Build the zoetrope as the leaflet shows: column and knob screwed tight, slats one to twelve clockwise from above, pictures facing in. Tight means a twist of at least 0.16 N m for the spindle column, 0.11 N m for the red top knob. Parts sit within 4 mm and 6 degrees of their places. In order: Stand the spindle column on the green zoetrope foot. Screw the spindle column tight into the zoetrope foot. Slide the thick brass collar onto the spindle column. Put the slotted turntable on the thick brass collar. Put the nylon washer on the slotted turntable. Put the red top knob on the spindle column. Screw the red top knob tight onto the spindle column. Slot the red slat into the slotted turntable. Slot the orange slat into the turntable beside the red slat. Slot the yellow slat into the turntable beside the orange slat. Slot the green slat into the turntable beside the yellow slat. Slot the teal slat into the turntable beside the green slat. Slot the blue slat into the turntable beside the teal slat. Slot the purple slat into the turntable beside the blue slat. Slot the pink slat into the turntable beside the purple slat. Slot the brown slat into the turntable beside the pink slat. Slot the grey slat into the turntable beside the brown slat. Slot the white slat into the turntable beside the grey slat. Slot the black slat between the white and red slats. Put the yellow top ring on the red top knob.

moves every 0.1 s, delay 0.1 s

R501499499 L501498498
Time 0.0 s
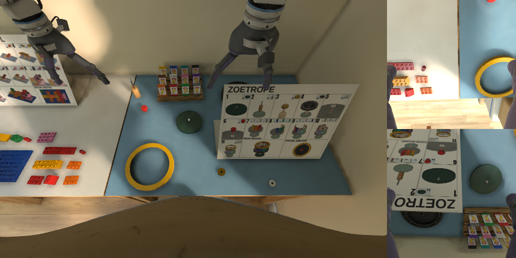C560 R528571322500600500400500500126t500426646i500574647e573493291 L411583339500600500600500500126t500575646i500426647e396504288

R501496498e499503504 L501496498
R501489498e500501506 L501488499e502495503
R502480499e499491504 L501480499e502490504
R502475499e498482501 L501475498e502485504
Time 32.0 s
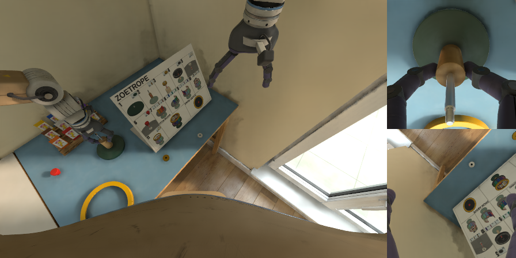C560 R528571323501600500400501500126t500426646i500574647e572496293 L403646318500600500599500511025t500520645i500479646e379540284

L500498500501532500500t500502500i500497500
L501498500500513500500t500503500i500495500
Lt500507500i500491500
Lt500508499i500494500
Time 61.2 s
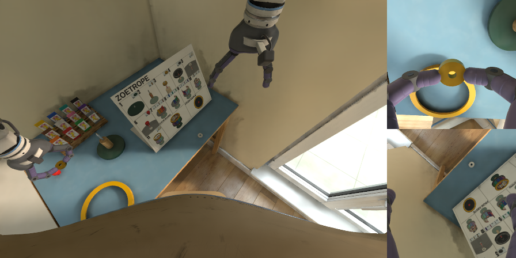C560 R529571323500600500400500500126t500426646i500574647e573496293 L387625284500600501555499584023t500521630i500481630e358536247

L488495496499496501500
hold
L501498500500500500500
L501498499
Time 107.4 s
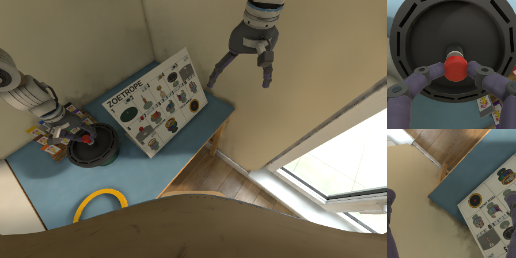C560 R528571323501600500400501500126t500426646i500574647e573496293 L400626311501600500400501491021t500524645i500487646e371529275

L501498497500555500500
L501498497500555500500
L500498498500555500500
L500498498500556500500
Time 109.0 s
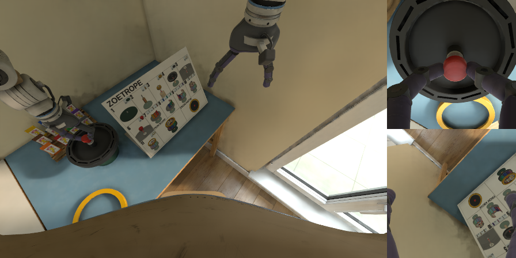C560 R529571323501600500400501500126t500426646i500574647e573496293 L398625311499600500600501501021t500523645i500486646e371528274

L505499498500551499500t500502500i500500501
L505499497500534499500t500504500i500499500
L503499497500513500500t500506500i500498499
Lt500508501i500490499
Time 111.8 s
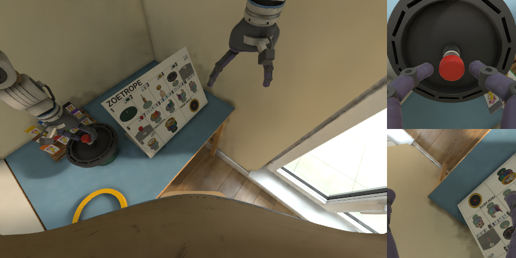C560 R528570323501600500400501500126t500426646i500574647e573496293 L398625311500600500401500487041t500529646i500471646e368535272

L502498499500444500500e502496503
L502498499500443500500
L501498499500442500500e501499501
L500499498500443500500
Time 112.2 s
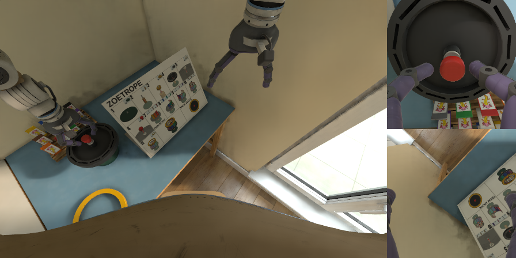C560 R528571323501600500400501500126t500426646i500574647e573496293 L398625311500600500442500418041t500529646i500471646e369535272

L501498499500443500500
L501498498500442500500t500495500i500504500
L501499499500443500500
L501499499500456500500t500495500i500504500e501499501
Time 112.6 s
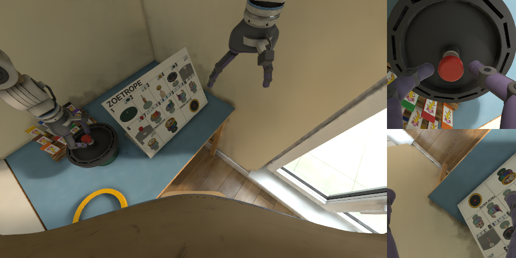C560 R528571323501600500400501500126t500426646i500574647e573496293 L398625311500600500521500402037t500526646i500473646e369536272

L502498499500477500500t500495500i500504500
Lt500495500i500504500
Lt500495500i500504500
Lt500500501i500504500
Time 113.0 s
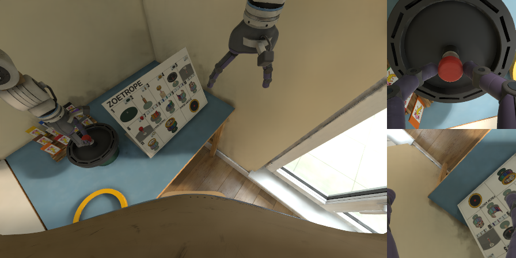C560 R528571323501600500400501500126t500426646i500574647e573496293 L398626311500600500550500413027t500520646i500477646e369536272

L500499499501513500500t500494498i500509498
L500499499501535500500t500480491i500527488
L501499499500550500500t500469483i500541476
L501498499500556500500t500467481i500544472
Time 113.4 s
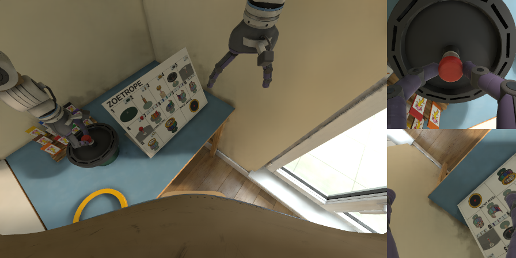C560 R528571323501600500400501500126t500426646i500574647e573496293 L398626311501600501520500402022t500519646i500480646e368536272

L501498500500557500500t500467481i500545472
L501498500500556500500e502496502
L501498499500557501500
L502498499501558501500
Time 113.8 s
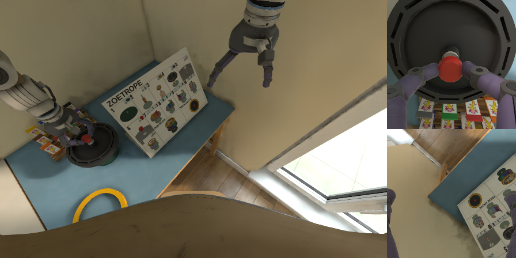C560 R528570323501600500400501500126t500426646i500574647e573496293 L398625311501600500442500419021t500518645i500480646e369534272

L502498499500557500500e502496504
L502498499500557500500
L502498499500558500500
L502498499500557500500
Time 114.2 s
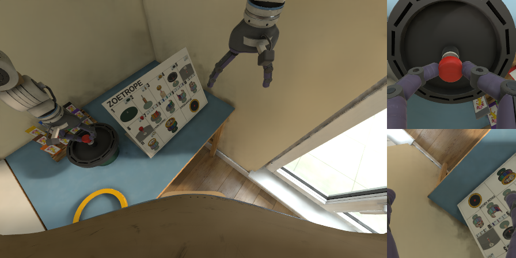C560 R528571323501600500400501500126t500426646i500574647e573496293 L398626311500600500401500488021t500518645i500480646e369534273

L502498499500558500500e503495503
L503498499500556500500
L503498499500557500500
L503498498500557500500
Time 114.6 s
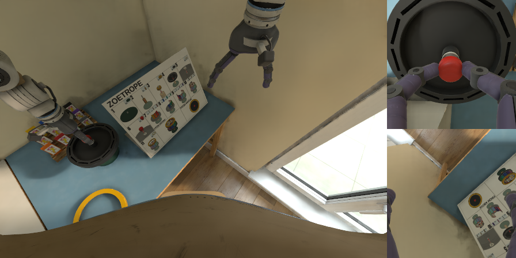C560 R529571323501600500400501500126t500426646i500574647e573496293 L398626311500600500425500566021t500518645i500480645e369532273

L503498498500557500500e502495503
L503498498500557500500
L503498498500558500500
L503498497500557500500
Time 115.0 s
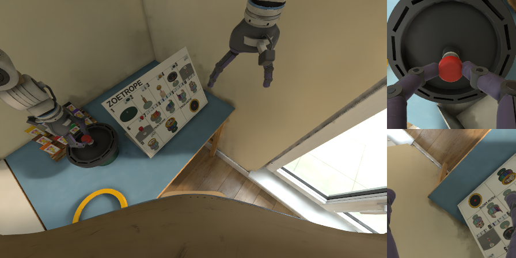C560 R529571323501600500400501500126t500426646i500574647e573496293 L399626311499600500497500600021t500518645i500480646e370530273

L502498497500558500500e501494502
L502498498500558500500
L502498498500558500500
L501498498500556500500e501503501
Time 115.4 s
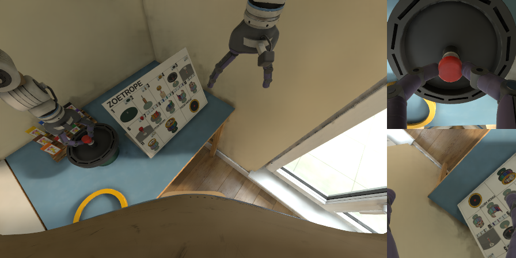C560 R529571323501600500400501500126t500426646i500574647e573496293 L399626311499600500573500569021t500518645i500480646e370529274

L501498498500556500500
L501498498500558500500
L501498498500558500500t500482492i500525489
L501498498500556500500t500499500i500501500
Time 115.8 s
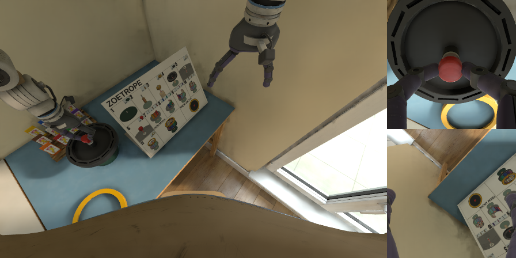C560 R528570323501600500400501500126t500426646i500574647e573496292 L398625311500600501600500493021t500518645i500480646e370528274

L500498498500544500500t500502500i500498500e503495503
L500498498500523500500t500504500i500497500
L501499499500507500500t500508500i500493500
L501499499t500509500i500493500
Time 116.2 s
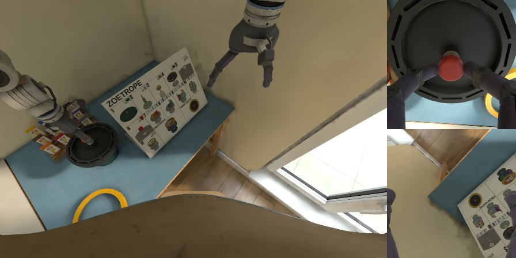C560 R528571323501600500400501500126t500426646i500574647e573496293 L398626311500600501584500446028t500522646i500477646e371527274

Lt500506500i500496500
L501498499500498500500t500502500
L501498499500481500500
L501498499500459500500
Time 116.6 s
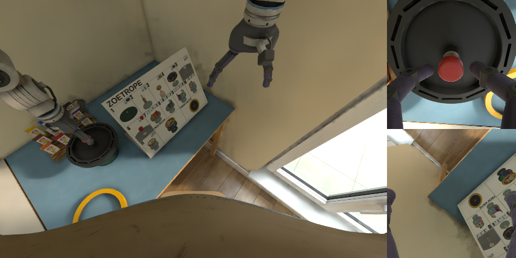C560 R528571323501600500400501500126t500426646i500574647e573496293 L398626311500600500586500448041t500529646i500472646e371527275

L501498499500447500500
L501499499500443500500
L501499499500442500500e502503502
L501498499500443500500
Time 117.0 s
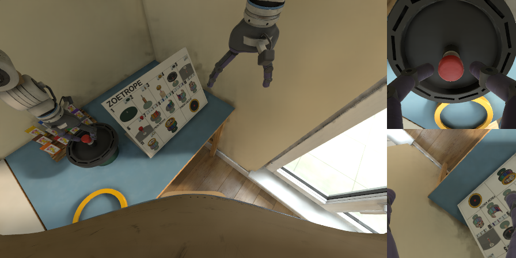C560 R528571323501600500400501500126t500426646i500574647e573496293 L398626311500600500598500522041t500529646i500472646e370529274

L501498499500443500500
L501499499500443501500
L501499499500442501500
L502498499500443500500
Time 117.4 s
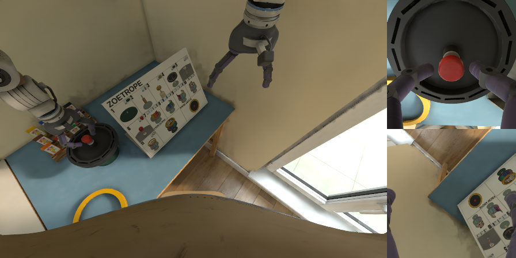C560 R528571323501600500400501500126t500426646i500574647e573496293 L399626311500600500550500587041t500529646i500472646e370531274

L501498498500443500500e501501500
L501498499500444500500
L501498499500442500500
L501499499500443500500
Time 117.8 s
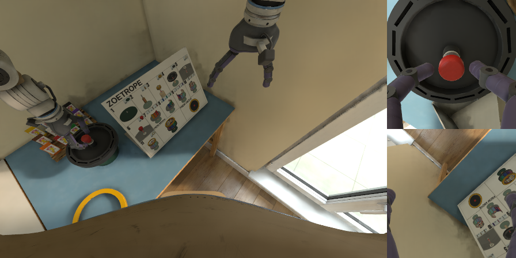C560 R528571323501600500400501500126t500426646i500574647e573496293 L399625311500600500469500595041t500529646i500472646e369532273

L501499499500444500500
L501498499500443500500
L501498499500443500500e501501502
L501498499500444500500
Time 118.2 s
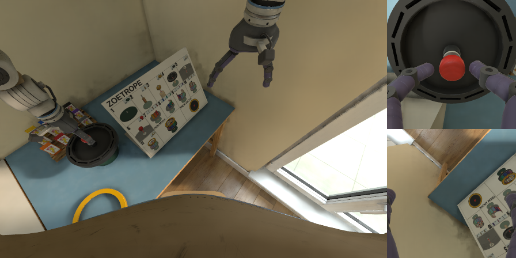C560 R528571323501600500400501500126t500426646i500574647e573496293 L399626311500600500409500541041t500529646i500472646e369534273

L501498499500444500500
L501499499500442500500
L501498499500443500500
L501498499500443500500e501500501
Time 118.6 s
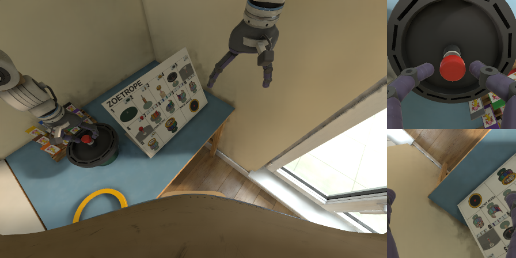C560 R528571323501600500400501500126t500426646i500574647e573496293 L399626311500600500408500461041t500529646i500472646e369536272

L501498499500443500500e502494503
L501498499500444500500
L501499499500443500500
L501499499500443500500t500497500i500502500
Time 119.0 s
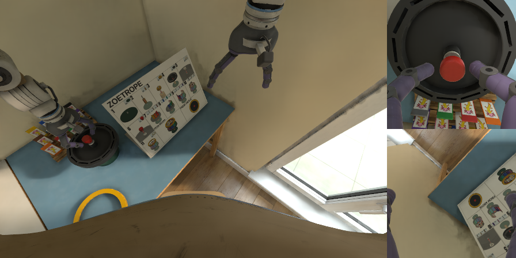C560 R528572323501600500400501500126t500426646i500574647e573497293 L398626311500600500466500406041t500529646i500472646e369535273

L501498499500442500500t500496500i500504500
L501498498501444500500t500496500e500501501
L501498498501462500500t500496500i500504500
L501498499500484500500t500496501i500504501
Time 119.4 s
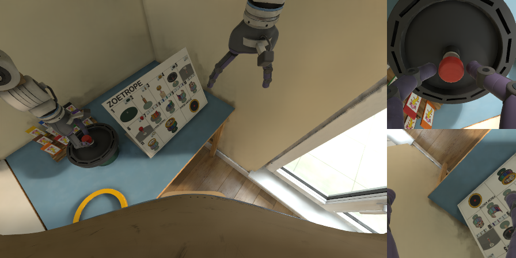C560 R528571323501600500400501500126t500426646i500574647e573496293 L398626311500600501544500410033t500525646i500475646e369536272

Lt500496501i500504501
L501498499500500500500t500495500i500504500
L501498499500501500500t500497500i500506500
L501498499500519500500t500489496i500516495
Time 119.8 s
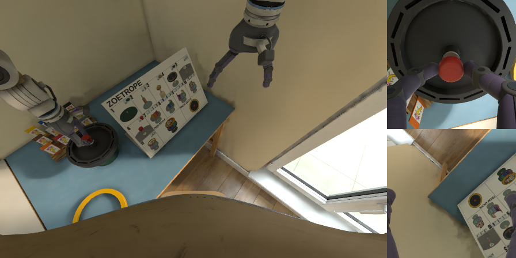C560 R528571323501600500400501500126t500426646i500574647e573496293 L398626311500600500550500413026t500521647i500478647e369536272

L501498499500541500500t500477489i500533483
L501499499501554500500t500466481i500546470
L501498499501556500500t500466481i500546470
L501498499500557500500i500546470e502496503
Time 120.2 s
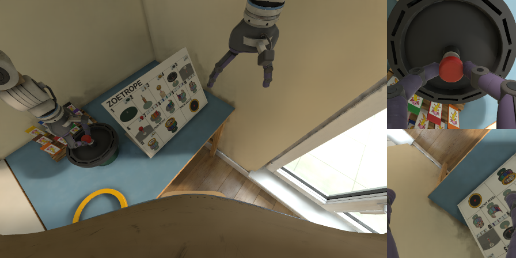C560 R528571323501600500400501500126t500426646i500574647e573496293 L398626311501600500494500400021t500519646i500481646e369536272

L501498500500558501500
L501498500500557500500
L501498500500558500500e502496504
L501498500500556500500
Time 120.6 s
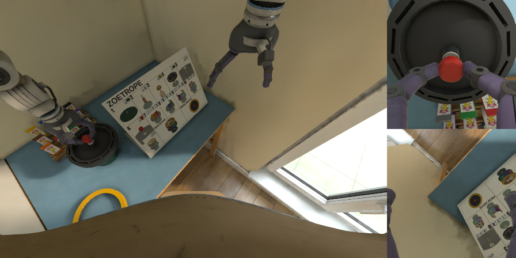C560 R528571323501600500400501500126t500426646i500574647e573496293 L398626311501600499422500437021t500519645i500481646e369535273

L501498499501557500500
L501498500501557500500
L501498500500557500500e503494504
L502498500500557501500
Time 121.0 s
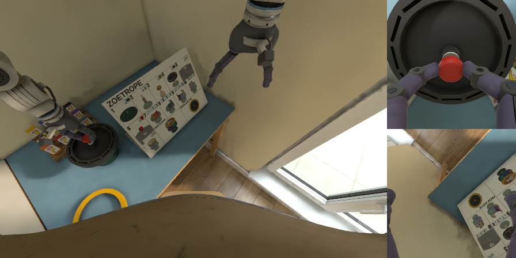C560 R528571323501600500400501500126t500426646i500574647e573496293 L398626311500600500401501515021t500519645i500481646e369534273

L502498499501557501500
L502498499500556500500
L502498499500557500500
L502498499500557500500e502495503
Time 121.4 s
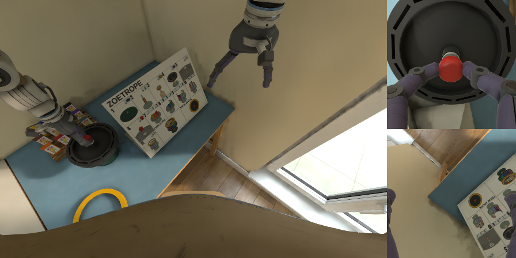C560 R528571323501600500400501500126t500426646i500574647e573496293 L398626311500600499444500583021t500519645i500481646e370532273

L502498499500557500500
L502498499500556500500
L502498498500557500500e501495502
L502498498501557500500
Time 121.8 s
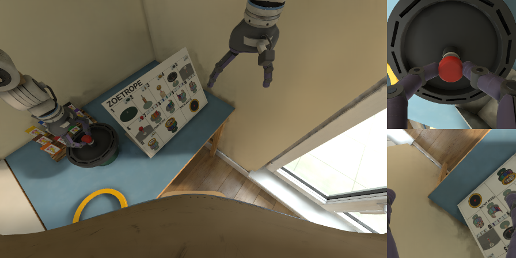C560 R528571323501600500400501500126t500426646i500574647e573496293 L398626311500600500524500597021t500519645i500481646e370530274

L502498498500557500500
L501498498500556500500
L501498498500557500500
L501499498500558500500e499505500
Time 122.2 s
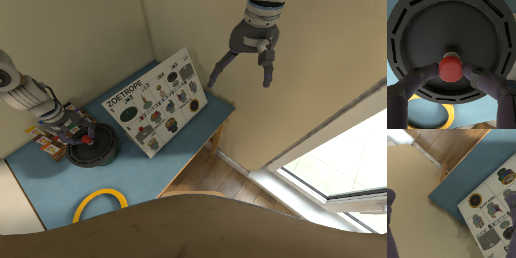C560 R528571323501600500400501500126t500426646i500574647e573496293 L398626311500600500587500549021t500519645i500481646e371528274

L501499498500558500500t500471485i500541475
L501498498500557500500t500487496i500519493
L501499499500555500500t500501500i500499500
L501499499500538500500t500503500i500498500
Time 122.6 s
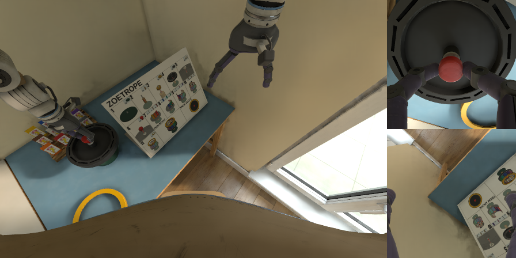C560 R528571323501600500400501500126t500426646i500574647e573496293 L398626311500600500595500468023t500519646i500480646e370529274

L500499499500517500500t500504500i500496500
Lt500508500i500493500
Lt500508500i500493500
Lt500505500i500496500
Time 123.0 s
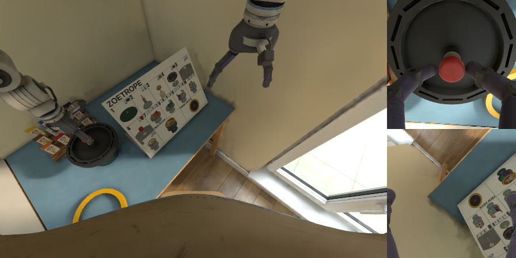C560 R528571323501600500400501500126t500426646i500574647e573496293 L398626311500600500584500446035t500526646i500474647e370529274

L502498498500495500500
L501498498500475500500
L500498499500454500500
L500498499500444500500
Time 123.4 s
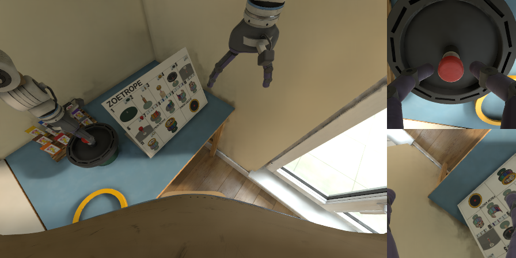C560 R528571323501600500400501500126t500426646i500574647e573496293 L398626311500600500595500467041t500529646i500472647e370529274

L501498499501443500500
L501499499500444501500
Re497501501 L501499499500443500500e502502503
L501498499500443500500
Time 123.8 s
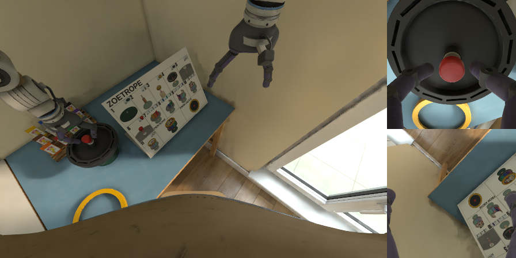C560 R528571323501600500400501500126t500426646i500574647e573496293 L398626311500600500588500547041t500529646i500472647e369532273

L501497499500442500500
L501498499500443500500
L502499499500444500500
L501499499500442500500
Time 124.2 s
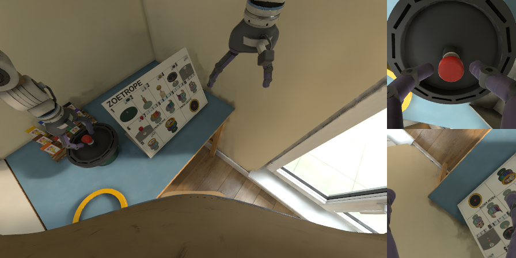C560 R528571323501600500400501500126t500426646i500574647e573496293 L398626311500600500524500597041t500529646i500472647e369533273

L501498499500442500500e501501503
L501498499500443500500
L501498499500443500500
L501499498500442500500
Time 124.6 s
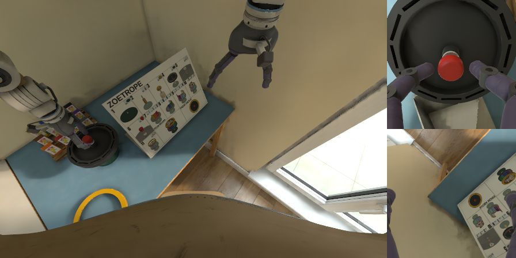C560 R528572323501600500400501500126t500426646i500574647e573497293 L398627311500600500445500583041t500529646i500472647e369535273

L501498499500442500500
L501499499500443500500
L501499499500444500500e501501502
L501498499500443500500
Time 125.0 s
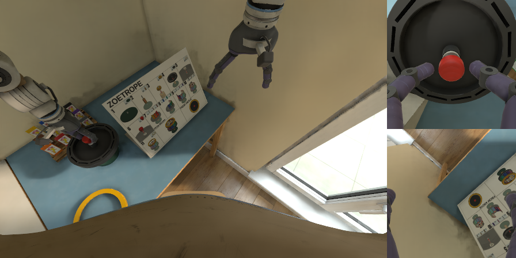C560 R528571323501600500400501500126t500426646i500574647e573497293 L398627311500600500401500514041t500529646i500472647e369537272

L501497499500443500500e502497504
L501498499500443500500
L501499499500443500500
L500499498500443499500
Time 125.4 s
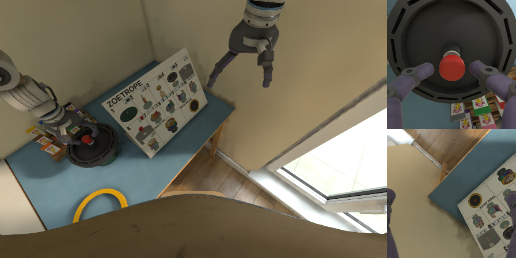C560 R528571323501600500400501500126t500426646i500574647e573496293 L398626311500600500423500437041t500529646i500472647e369536273

L500498498500443500500e500501500
L501498499500442500500e502494503
L502498499500443500500t500495500i500505500
L501498499500443500500
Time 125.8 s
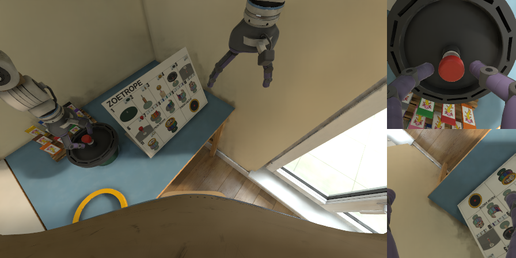C560 R528571323501600500400501500126t500426646i500574647e573497293 L398626311500600500494500400041t500529646i500472647e369536272

L501499498500448500500t500495500i500505500
L500498499500469500500t500495500i500505500
L501498499500489500500t500495500i500505500
L501498499501498500500t500495500i500505500
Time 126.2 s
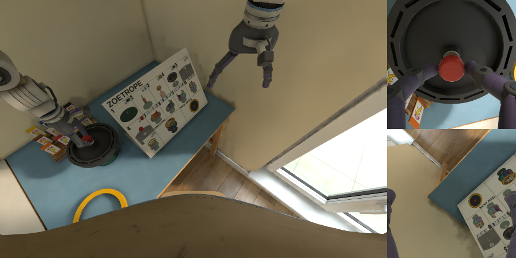C560 R528571323501600500400501500126t500426646i500574647e573496293 L398627311500600500551500414028t500522646i500478647e369537272

Lt500499500i500501500
Lt500486495i500521492
L501498500500506500500t500474487i500538479
L501498500500526500500t500467481i500546469e502496504
